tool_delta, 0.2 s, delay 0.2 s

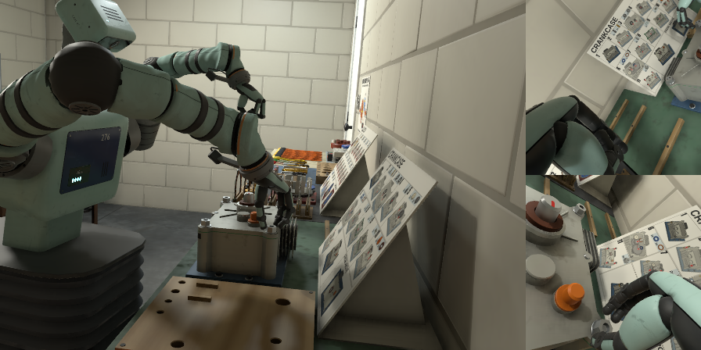R 32 258 889, -1 100 -1, 81 1 59, 22, tips 13 22 105, 18 56 105, 4 57 105. L -25 99 1290, 0 100 0, -89 0 46, 0, tips 18 -37 67, 14 -40 105, 5 -37 62. Camera 1241, 1 18 98, 100 -6 0

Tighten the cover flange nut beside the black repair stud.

R496499507498500443501t500500500i500500500m500500500 L501498500500500500500t500500500i500499500m500500500
